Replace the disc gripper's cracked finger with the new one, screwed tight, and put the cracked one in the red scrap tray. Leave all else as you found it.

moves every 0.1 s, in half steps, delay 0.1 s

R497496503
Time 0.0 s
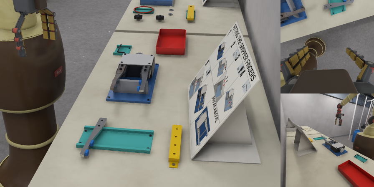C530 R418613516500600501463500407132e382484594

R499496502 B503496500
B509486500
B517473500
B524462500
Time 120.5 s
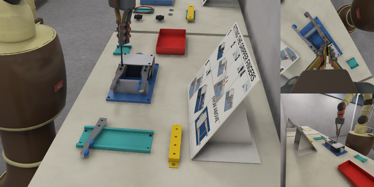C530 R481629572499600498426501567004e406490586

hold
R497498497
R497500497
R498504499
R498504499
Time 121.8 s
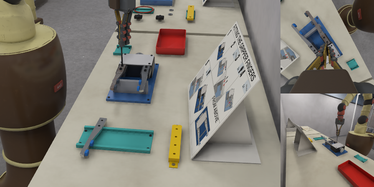C530 R481630571499600498424501565004e406490586

R497502500499484502500
R494502501500484500500
R496502499500484500500
R496502499500484500500
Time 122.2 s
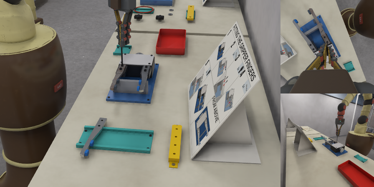C530 R481630572499600497417501555004e406490586

R493502499500482500500
R494502498500482500500
R494502498500484500500
R494504498500484500500
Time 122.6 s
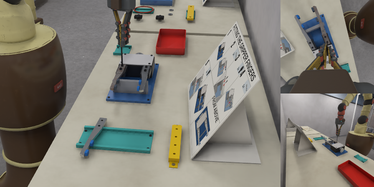C530 R480630572500600497411501545004e406490586

R494502498500482500500
R494502501499482502500
R496504499499484502500
R494504498500484500500
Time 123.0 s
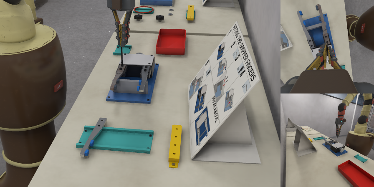C530 R480630572500600497406501534004e405490586

R494502498500484500500
R493502499498484499500
R493502499498484499500
R493504499500482500500
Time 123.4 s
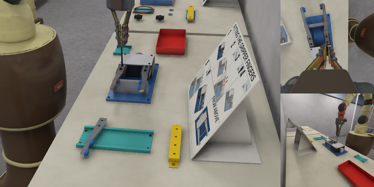C530 R480630572501600497403501523004e405490586

R494504501499482502500
R496502499499484502500
R494502498500484500500
R495502496502484501500
